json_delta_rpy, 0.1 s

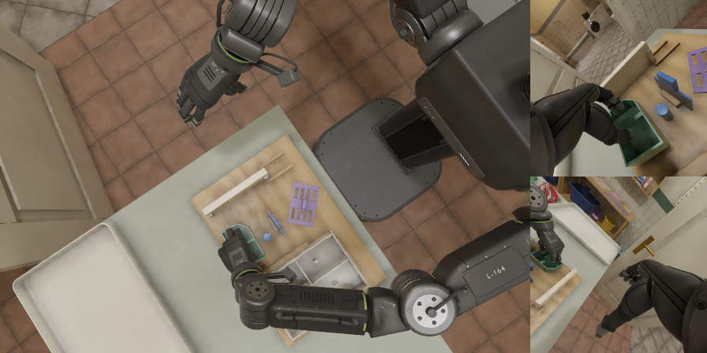R 479 -281 356, 0 0 -100, 100 0 0, 81, tips 13 -10 103, 18 89 104, 3 90 105, -11 90 102, -24 88 86. L 603 -56 79, 0 0 -100, 8 100 0, 36, tips 13 -15 104, 20 -63 106, 5 -63 105, -8 -34 56, -18 -33 50. Base. Camera 517 -92 963, -6 -7 -100, -82 57 0

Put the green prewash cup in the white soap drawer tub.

{}
